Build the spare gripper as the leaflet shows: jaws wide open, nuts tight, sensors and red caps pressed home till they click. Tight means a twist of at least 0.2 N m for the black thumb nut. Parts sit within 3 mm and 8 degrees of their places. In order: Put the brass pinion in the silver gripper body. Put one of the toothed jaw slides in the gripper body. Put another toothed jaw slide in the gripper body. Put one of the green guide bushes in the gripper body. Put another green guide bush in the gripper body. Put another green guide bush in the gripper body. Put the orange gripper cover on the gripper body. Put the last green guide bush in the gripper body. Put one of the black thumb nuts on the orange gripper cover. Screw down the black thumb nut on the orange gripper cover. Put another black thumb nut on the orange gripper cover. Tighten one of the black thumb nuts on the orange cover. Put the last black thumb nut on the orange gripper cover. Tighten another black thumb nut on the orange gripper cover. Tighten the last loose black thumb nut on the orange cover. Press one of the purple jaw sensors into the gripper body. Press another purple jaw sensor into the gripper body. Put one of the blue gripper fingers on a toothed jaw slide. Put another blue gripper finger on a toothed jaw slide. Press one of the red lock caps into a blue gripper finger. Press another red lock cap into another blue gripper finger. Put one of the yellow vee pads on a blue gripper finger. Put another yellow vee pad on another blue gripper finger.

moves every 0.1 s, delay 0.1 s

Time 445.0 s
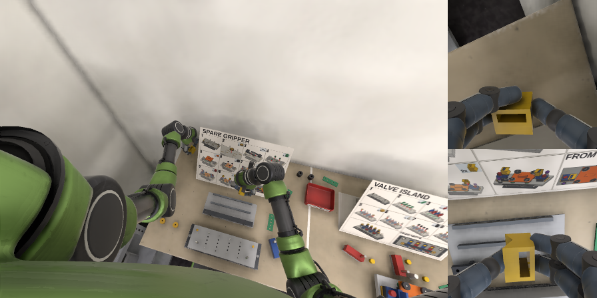C559 R529705324499600500597501475012t500485644i512515646m488514646e558656235 L458726390499600500578501563016t500516643i512491643m488474648e450650295 E516559

R573482518 L497465498501547500500t500478489i500502499m500536483
R567483517500498499500 L493466495503548500500t500477488i500503499m500538482
R551487512500498499500 L489468492507547501500t500475488i500504499m500539482
R530492506 L487471488512545502500
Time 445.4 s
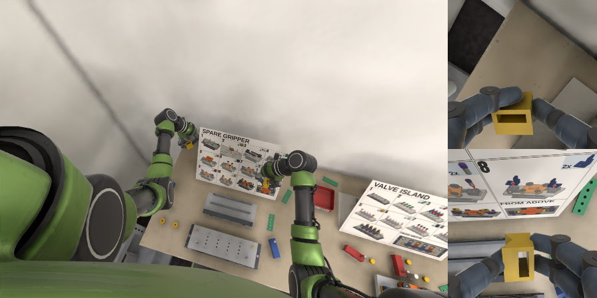C559 R551700330499600500597501477012t500485644i512515645m488513646e559656239 L457716389499600503598500518015t500515643i512491642m488474648e449648298 E516559

L490476482517543504500
L496481477520542505500
L502485473522541508500
L507490471523540510500
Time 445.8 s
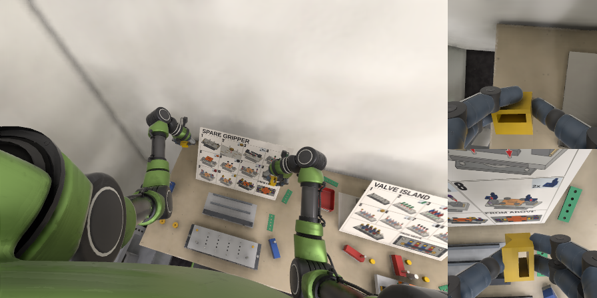C559 R556698331499600500598500478012t500485644i512515645m488513646e560655242 L454708384501597524594507467015t500515643i512492643m488474648e448651292 E516559

L510493470521540512500t500476488i500502500m500540481
L510495469518540515500
L512496467515541517500t500479490i500500501m500538482
L515498465512541519500t500479491i500499501m500537483
